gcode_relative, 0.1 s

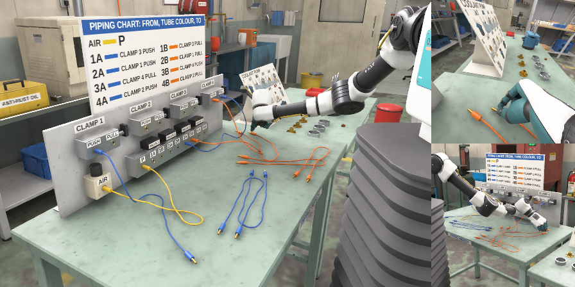R 321 -740 33, 35 -31 -88, -67 -74 0, 0, tips 15 42 124, 18 52 126, 6 44 67, -10 41 60, -21 40 55. Base. Camera 486 638 528, 0 -92 -38, -100 0 1

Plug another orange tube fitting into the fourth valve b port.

G91 G1 X8.5 Y-1.9 Z0.4 A0.0 B0.0 C0.5 S12.2
M100 (thumb) 0.0 -3.7 0.2
M100 (index) -0.3 3.3 -0.1
M100 (middle) 0.0 -0.1 1.1
M100 (ring) 0.0 -0.3 2.2
M100 (little) -0.5 0.0 1.1
